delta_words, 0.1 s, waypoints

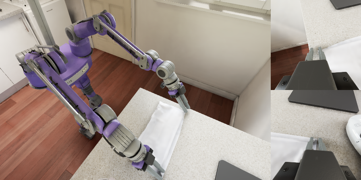R 97 675 154, 60 74 -29, -43 0 -90, 18. L 266 674 463, 51 74 -43, -65 0 -76, 18. Camera 1594, 0 75 66, 100 0 0

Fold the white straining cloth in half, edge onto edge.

R left 1 up 2 tipleft 1 L left 1 up 5 open 1
